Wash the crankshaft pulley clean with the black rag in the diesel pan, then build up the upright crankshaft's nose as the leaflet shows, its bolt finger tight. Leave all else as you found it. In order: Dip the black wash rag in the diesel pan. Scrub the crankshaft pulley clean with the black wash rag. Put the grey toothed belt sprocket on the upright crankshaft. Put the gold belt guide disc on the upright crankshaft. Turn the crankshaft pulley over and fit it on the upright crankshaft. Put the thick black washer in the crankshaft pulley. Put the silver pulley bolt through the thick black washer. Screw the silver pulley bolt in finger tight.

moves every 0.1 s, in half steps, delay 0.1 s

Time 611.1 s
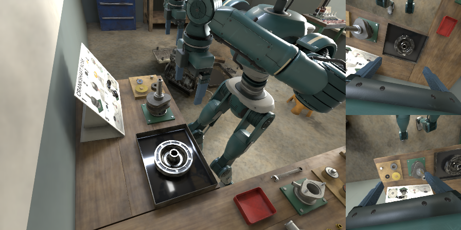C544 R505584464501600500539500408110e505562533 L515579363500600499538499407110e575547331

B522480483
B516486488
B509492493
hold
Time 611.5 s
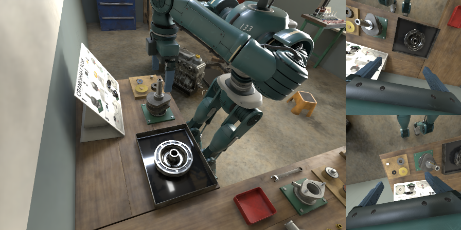C544 R495584473501600500535500406110e498562541 L499579371500600499533499406110e561547336

hold
hold
hold
hold
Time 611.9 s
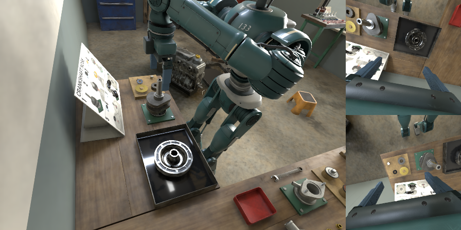C544 R495584473501600500535500406110e499562541 L500578371500600499533499406110e562547336

hold
hold
E501500
E515505
E539514
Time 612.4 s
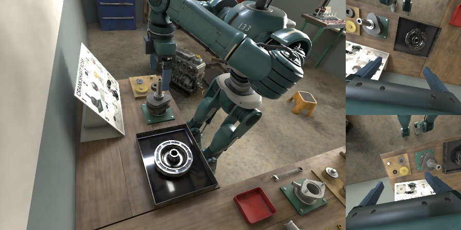C544 R495584474501600500535500406110e499562541 L499579371500600499533499406110e561547336

E559522
E563524
E545517
hold
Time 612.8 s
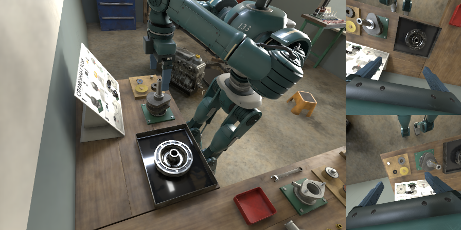C544 R495584474501600500535500406110e499562541 L499579371500600499533499406110e561547336

hold
hold
hold
hold
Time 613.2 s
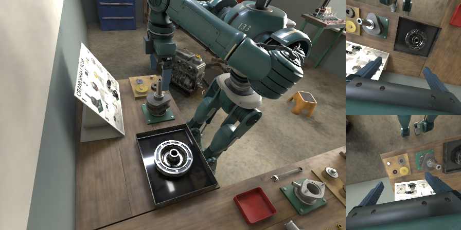C544 R495584474501600500535500406110e499562541 L499579372500600499533499406110e561547336

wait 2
Le508480501
Le514460504
Le515454506
Le515454508
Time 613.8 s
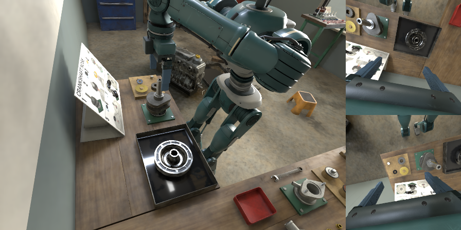C544 R495584474501600500535500406110e499562541 L499579372500600499533499406110e564540337

Le517452510
Le516452514
Le514454516
Le514456518
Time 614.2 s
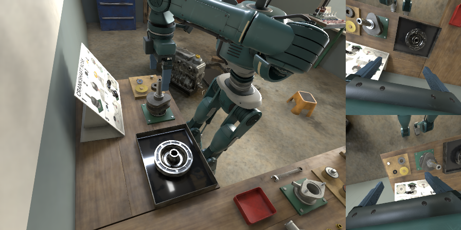C544 R495584474501600500535500406110e499562541 L499579372500600499533499406110e567530339

R498502500498502500460 L498500500500500500460e511456522
R488510498492510501460e511500520 L487504506499504506460e504472517
R476520497481520504460e523500537 L470506516500508516460e497492508
R462536495471532506460e535514555 L444516529500514528500e489506505
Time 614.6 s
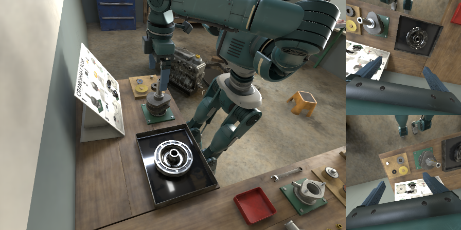C544 R493586473499600494527494404091e501562545 L496579373494600499531501405110e568524343

R452546494463542507460e544528562 L422520540501518538500e494506503
R444548494458546509460e550536563 L411520545500520544500e479514505
R442546496457548508463e552534560 L409518546500522546500e477520503
R442546494457548508500 L407518546500524548460
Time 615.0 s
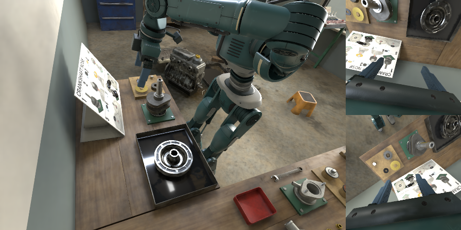C544 R482596472488594467496467406055e511569558 L479584382465594502515508401091e563527344

R442544494457548508500 L407518546501524551460
R442544496457548508500 L405518548501522551460
R440544498458548509500 L403518549501522549460
R438544498456548510500 L403518549500522548460
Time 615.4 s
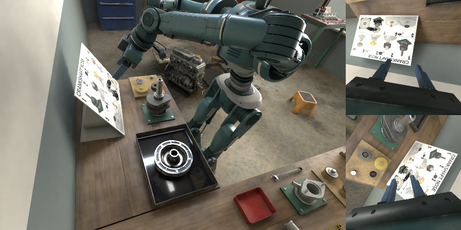C544 R469606472467579448469439427036e521572566 L458588392436576510495509401055e556533346

R438542498456548510500 L405518548499524550460
R439544500457548508500 L409516548501524551460
R439550500458546509500 L413516549502522547463
R440560496463540507500 L411520548500520542500
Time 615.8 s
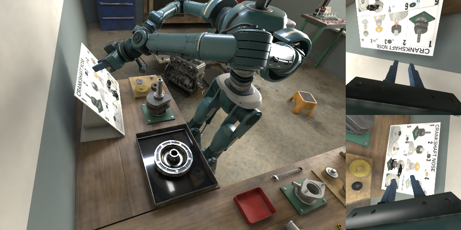C544 R456616472443559442454419463036e524576568 L438592402416549523476504403019e546545351

R443568490469532506500 L407524544501516536500
R448572485479522503500 L406536538501510522500
R455574478490514503500 L413544533501504510500
R459574474e488578454 L432540525
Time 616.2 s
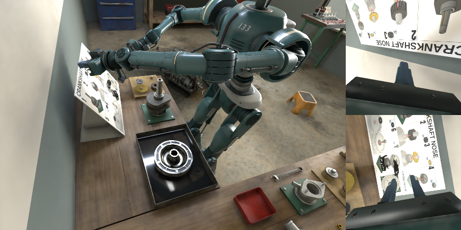C544 R445631468432548444452414485036e521590561 L419599410411535531467499406000e535558367

R463574473498502502500e497582451 L451534516
R473560478e504570458 L471524506
R482542483e506550469 L488524502500500502500
R491522491e504528482 L496524497
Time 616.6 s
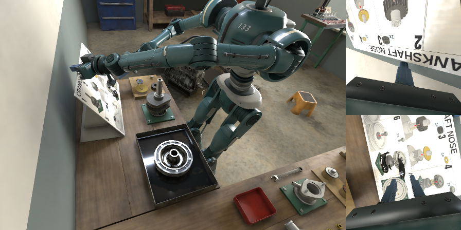C544 R439644464431547444452413486036e521604553 L412606413411534531467499406000e530561380

L498518498
R500502500 L500514500
L500516502
L500518502
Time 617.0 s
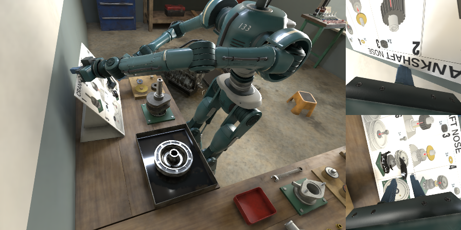C544 R439645463431547444452413486036e521606552 L412607413411532531467499406000e530563380

hold
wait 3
R496502499
hold
hold
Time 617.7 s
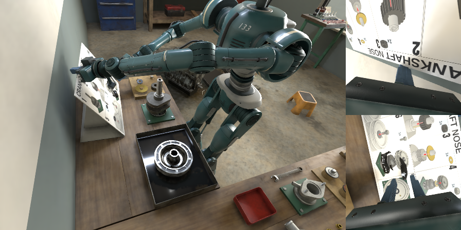C544 R439645463431547445452413486036e521606552 L412607413411532531467499406000e530563380

hold
R489506494
R481510489
R478514487e493516477
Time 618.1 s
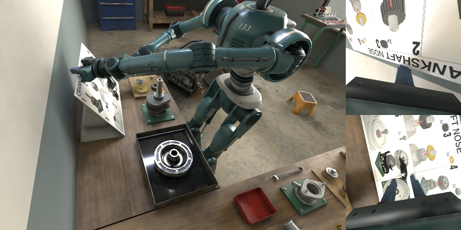C544 R437646462431547444453413486036e520606550 L412607413411532531467499406000e530564380

R480516487e497520477
R480516487e495518475 L500518502
R482514485e495516477
R484510488e495514479
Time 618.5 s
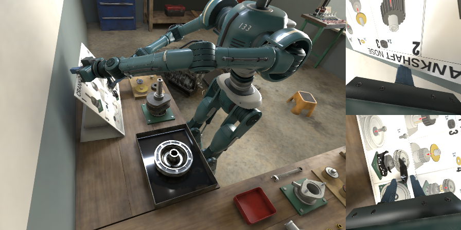C544 R433648459431547444452413486036e519610545 L412607413411532531467499406000e530563381

R485510490500500498464e496512483
Re497506490
hold
hold
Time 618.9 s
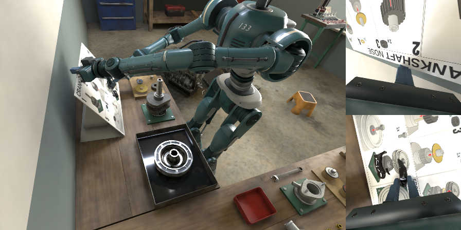C544 R431649458432547444452414486012e518612543 L412607413411532531467499406000e530563381

hold
hold
hold
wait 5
R492494499
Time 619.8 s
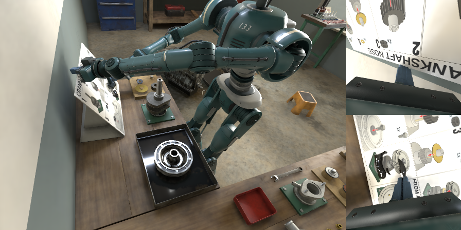C544 R432649458432547444452414486002e518612543 L412607413411532531467499406000e530564381

R488484500
R484476500
R484474496
R480468495
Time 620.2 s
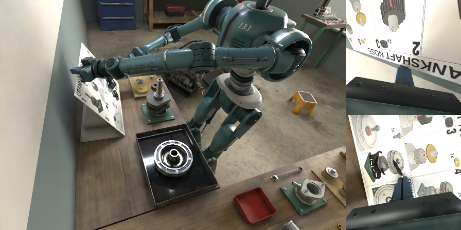C544 R429645458432547445452414486002e516609543 L412607413411532531467499406000e530563381

R478464495
R475458495
R473454494
R473452492
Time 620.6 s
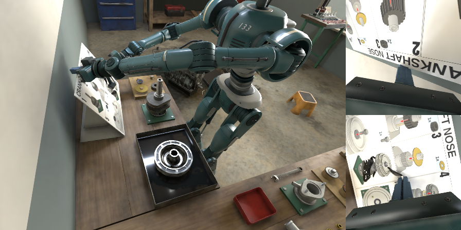C544 R424636457432548445452414486002e512605542 L412607413411532531467499406000e530563381

R473452490
R471452488
R471452490
R473452492
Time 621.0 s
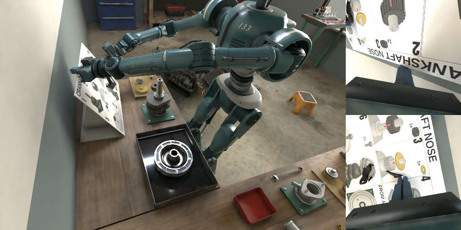C544 R418625455432548445452414485003e507600539 L412607413411532531467499406000e530563381

R473450492
R473450494
R473450494
R473452494
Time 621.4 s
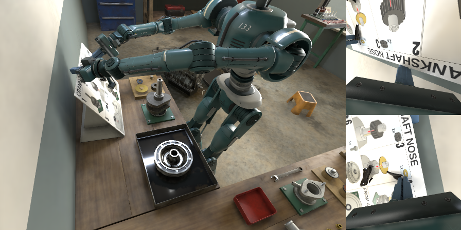C544 R413615453432548445451414485003e503595536 L412607413411532531467499406000e530563381

R473452492498500502500
R476452495
R482456498
R488456496
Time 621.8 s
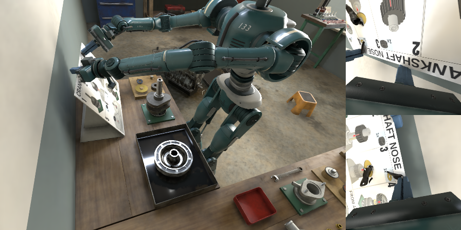C544 R408605452432547444452414486002e500591533 L412607413411532531467499406000e530563381

R492456497
R494458497
R496462499
R496462499
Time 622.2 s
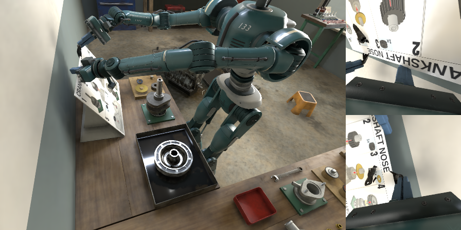C544 R407596452431547444452413486002e498587532 L412607413411532531467499406000e530563381

R496458499
R498456500
R500454500
R500452500
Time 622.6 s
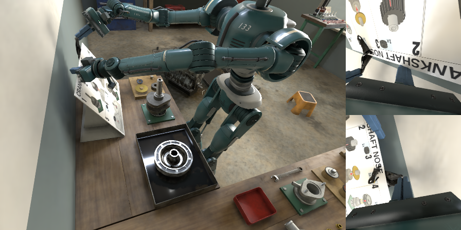C544 R407587452432547445452414486003e496584531 L412607413411532531467499406000e530563381

R502450498
R505446497498500502500 L502518502
R506444497
R504430499
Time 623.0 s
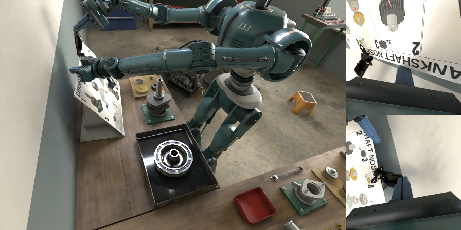C544 R408578451432549445451414485003e495579529 L412605413410532531467499406000e530563380

R500416502
R497408504
R497424504
R498454500
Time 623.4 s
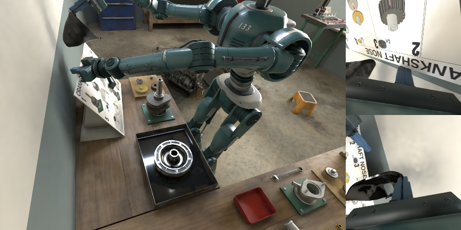C544 R408560452431546444453413487002e493571527 L412607413411532531466499406000e530564381

R496478497
R496490497
R496494497
R498496500
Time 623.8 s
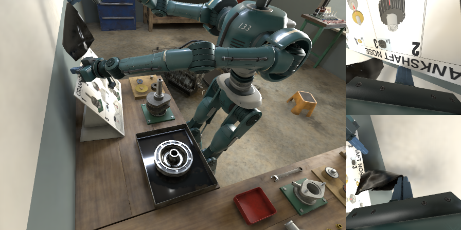C544 R408555452431547444452413487002e492568525 L412607413411532531466499406000e530564381

R498500500
hold
hold
hold
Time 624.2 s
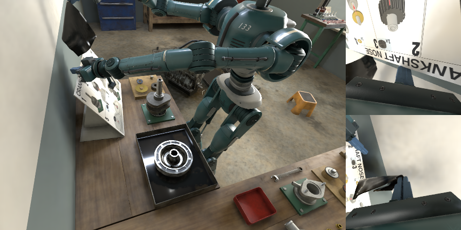C544 R408555452431547444452413486002e492568525 L412607413411532531466499406000e530564381

R511510495497506490500 L509502495
R527522494493514477500 L517484490498498498540
R550534489489522462500 L532456484501494496540e520480426
R569542485485530449500 L550432476503486492540e530468413
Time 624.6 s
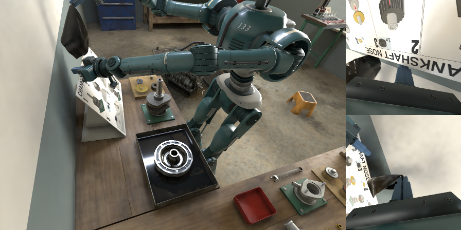C544 R413559450434555448438421495002e492569525 L416604411411535529469499405007e533562372

R577548484483534443500 L566442462508466483540e538466416
R577550482481534443500 L578468446512444473540
R577550482482534441500 L586486435514432468540
R581546481482534441500 L590494433515428464540
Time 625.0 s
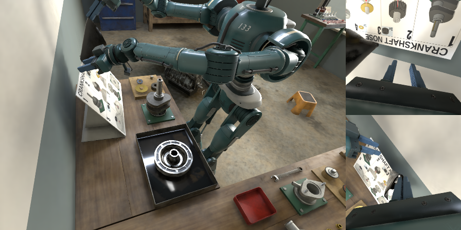C544 R430569447449573455414454523002e492570524 L431595401412548501505510401043e540555357

R584544479482534441500 L594498434515428462532
R579542480481532445500 L595498436515428464500
R563536482486526456500 L593498436515426464500
R542524488490518468500 L589498437517424466500
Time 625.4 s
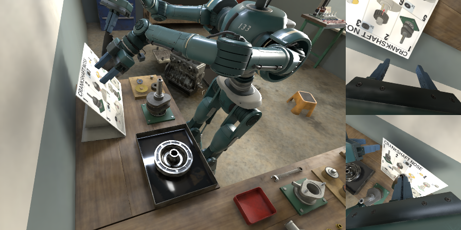C544 R447578443469583455412492546002e492574522 L451593388437570467556513418075e543547356

R521512493 L585496441520424470500
R506504499499502494500 L578496444521422477500e503478505
R500500500 L570494445523418483500e503480505
L564494446522416489500
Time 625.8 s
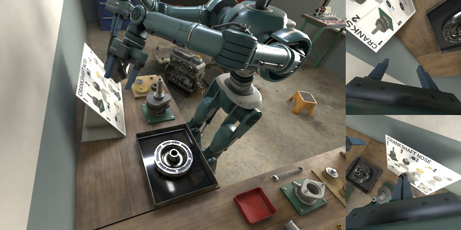C544 R450579442474585454413500550002e492575521 L467592375473585454593510464075e544543356

L558492445523414493500
L554492447522412499500
L547492450522412503500e515498480
L541490453521412507500e517488480
